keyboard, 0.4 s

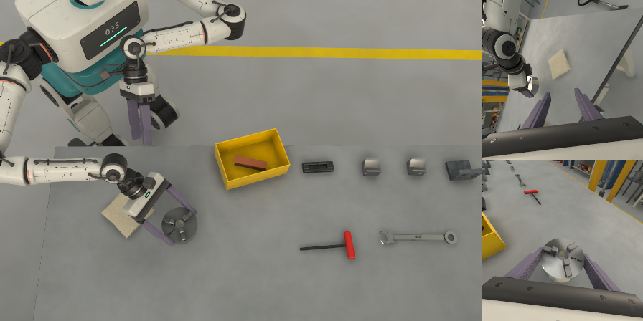R -66 1236 311, 64 65 -40, -53 0 -85, 98. L -191 1190 560, 7 68 -73, -57 63 53, 60. Camera 1306, 8 92 38, 100 -8 0

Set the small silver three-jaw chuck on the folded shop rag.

R> a80 w27 q4 x10
